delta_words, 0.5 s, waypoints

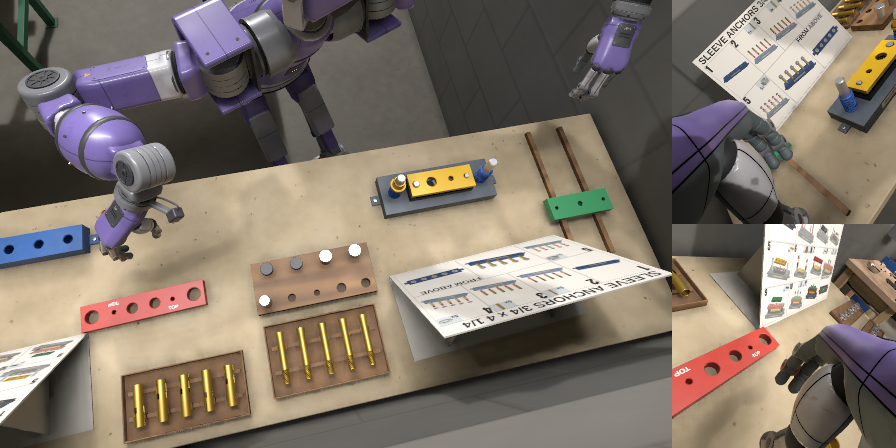R -356 788 212, 0 100 0, -82 0 -57, 48, tips 15 15 124, 24 78 125, 6 78 125, -10 40 66. L 557 712 565, 0 100 0, 19 0 98, 50, tips 15 -14 124, 24 -79 125, 6 -79 125, -10 -40 66. Base. Camera 920, 4 95 31, 100 -4 0

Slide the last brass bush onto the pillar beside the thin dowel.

R left 127 down 38 away 87 cw 34 close 1t500501500i500500500m500500500r500501500 L up 1 open 1t500500500i500500500m500500500r500500499 B500500500
